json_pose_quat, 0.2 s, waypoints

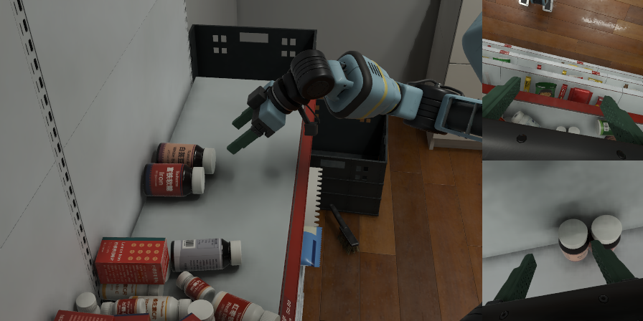R 633 -382 89, 71 3 -71, -4 100 0, 76. L 323 320 228, 0 0 -100, 0 100 0, 110. Camera 459 582 806, 13 -77 -62, -99 -15 -3
{"right": {"position": [0.633, -0.382, 0.089], "rotation": [0.382, -0.018, 0.924, 0.008], "gripper": 0.076}, "left": {"position": [0.323, 0.320, 0.228], "rotation": [0.000, 0.000, -1.000, 0.000], "gripper": 0.110}}

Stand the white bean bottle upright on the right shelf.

{"right": {"position": [0.661, -0.374, 0.086], "rotation": [0.382, -0.016, 0.924, 0.006]}, "left": {"position": [0.322, 0.320, 0.228]}}
